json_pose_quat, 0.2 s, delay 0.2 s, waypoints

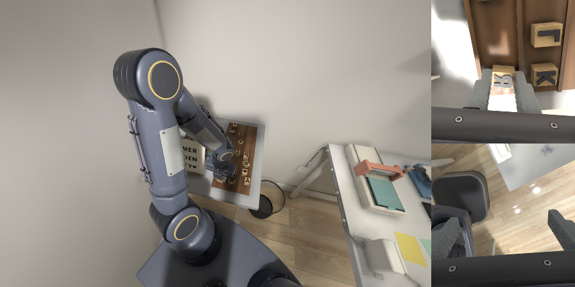R 296 -420 1234, 0 0 -100, 0 -100 0, 110. L 299 211 834, 0 0 -100, 20 -98 0, 27. Base. Head 36 52. Camera 32 44 1483, 50 36 -79, 59 -81 0
{"right": {"position": [0.296, -0.420, 1.234], "rotation": [0.001, -1.000, 0.000, 0.001], "gripper": 0.110}, "left": {"position": [0.299, 0.211, 0.834], "rotation": [0.002, 0.995, 0.103, -0.002], "gripper": 0.027}, "base": [0.000, 0.000, 0.000], "head": [0.630, 0.907]}

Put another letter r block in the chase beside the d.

{"right": {"position": [0.296, -0.419, 1.235]}, "left": {"position": [0.299, 0.211, 0.837], "rotation": [-0.001, 0.995, 0.103, -0.003], "gripper": 0.023}, "base": [0.000, 0.000, -0.001], "head": [0.628, 0.907]}
